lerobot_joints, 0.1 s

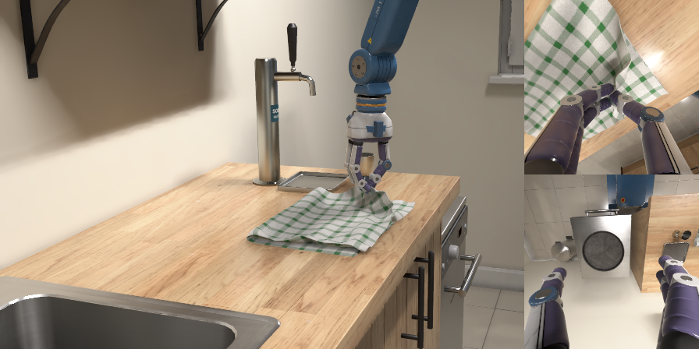R joints 164 1 84 -1 -79 -90, 532 -233 1334, 0 0 -100, 0 100 0, 126, tips 0 -75 146, 12 74 147, -12 74 147. L joints 137 27 115 -55 -25 75, 474 331 972, 4 3 -100, -73 -68 -5, 0, tips 0 6 146, 12 -5 147, -12 -6 147. Torso joints 838. Camera 76 1709 1340, 40 -88 -23, -91 -41 -4
{"right_j1.pos": 164.5, "right_j2.pos": 1.3, "right_j3.pos": 84.3, "right_j4.pos": -1.2, "right_j5.pos": -79.2, "right_j6.pos": -90.3, "right_grip.pos": 100, "right_thumb_x.pos": 0.0, "right_thumb_y.pos": -74.9, "right_thumb_z.pos": 145.6, "right_index_x.pos": 11.5, "right_index_y.pos": 73.6, "right_index_z.pos": 146.7, "right_middle_x.pos": -11.5, "right_middle_y.pos": 73.6, "right_middle_z.pos": 146.7, "left_j1.pos": 136.8, "left_j2.pos": 27.2, "left_j3.pos": 114.9, "left_j4.pos": -55.2, "left_j5.pos": -24.6, "left_j6.pos": 75.1, "left_grip.pos": 0, "left_thumb_x.pos": 0.0, "left_thumb_y.pos": 5.9, "left_thumb_z.pos": 146.3, "left_index_x.pos": 11.5, "left_index_y.pos": -5.1, "left_index_z.pos": 147.2, "left_middle_x.pos": -11.5, "left_middle_y.pos": -6.3, "left_middle_z.pos": 147.3, "t1.pos": 838.4}

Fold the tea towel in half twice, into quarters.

{"right_j1.pos": 164.5, "right_j2.pos": 1.3, "right_j3.pos": 84.3, "right_j4.pos": -1.2, "right_j5.pos": -79.2, "right_j6.pos": -90.3, "right_grip.pos": 100, "right_thumb_x.pos": 0.0, "right_thumb_y.pos": -74.9, "right_thumb_z.pos": 145.6, "right_index_x.pos": 11.5, "right_index_y.pos": 73.6, "right_index_z.pos": 146.8, "right_middle_x.pos": -11.5, "right_middle_y.pos": 73.6, "right_middle_z.pos": 146.8, "left_j1.pos": 136.7, "left_j2.pos": 25.5, "left_j3.pos": 118.4, "left_j4.pos": -62.2, "left_j5.pos": -22.0, "left_j6.pos": 84.4, "left_grip.pos": 0, "left_thumb_x.pos": 0.0, "left_thumb_y.pos": -20.3, "left_thumb_z.pos": 130.1, "left_index_x.pos": 11.5, "left_index_y.pos": 15.9, "left_index_z.pos": 136.1, "left_middle_x.pos": -11.5, "left_middle_y.pos": 14.2, "left_middle_z.pos": 136.7, "t1.pos": 838.4}
